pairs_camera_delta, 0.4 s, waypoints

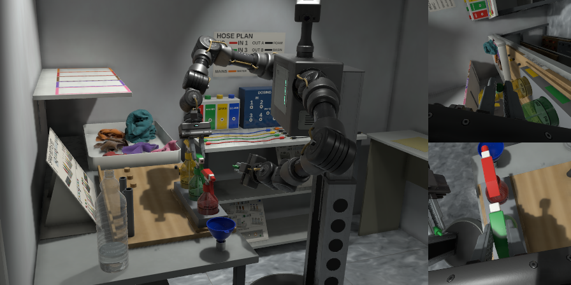R -56 49 1502, 14 97 -20, -95 7 -32, 21. L 91 93 1531, -45 -7 89, -34 94 -10, 13. Base. Camera 695, 2 -96 -29

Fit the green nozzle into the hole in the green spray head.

R: position x=+0 y=+0 z=+0 rotation rx=-0.1 ry=+0.0 rz=+0.0 grip=-21 | L: position x=+3 y=-5 z=-38 rotation rx=-10.9 ry=+4.4 rz=+13.0 grip=-13
